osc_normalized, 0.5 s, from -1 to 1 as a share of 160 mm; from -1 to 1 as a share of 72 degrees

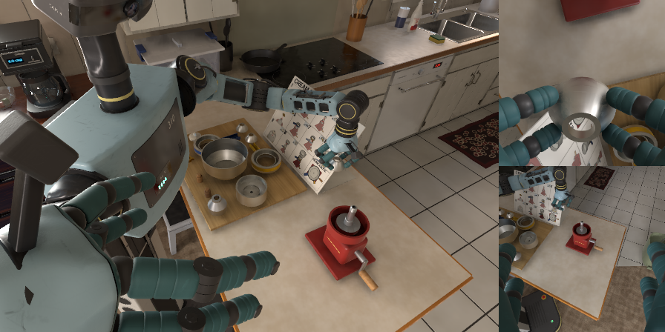R 309 -297 660, 40 75 -53, 89 -45 4, 112, tips 19 -66 131, 19 66 131, -19 66 131, -19 -66 131. L 505 313 211, -1 1 -100, -91 -41 1, 35, tips 19 25 111, 19 -25 112, -19 -25 112, -19 25 112. Base. Camera 385 -415 864, -15 71 -69, 98 21 0

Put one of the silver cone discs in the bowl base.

[0.002, -0.003, -0.001, 0.000, 0.000, 0.000, -1.00, 0.000, 0.000, 0.000, 0.000, 0.000, 0.000, 0.000, 0.000, 0.000, 0.000, 0.000, 0.000, 0.213, -0.683, 0.086, 0.001, -0.004, -0.214, 0.64, 0.000, 0.000, 0.000, 0.000, 0.000, 0.000, 0.000, 0.000, 0.000, 0.000, 0.000, 0.000, 0.000, 0.000, 0.000]
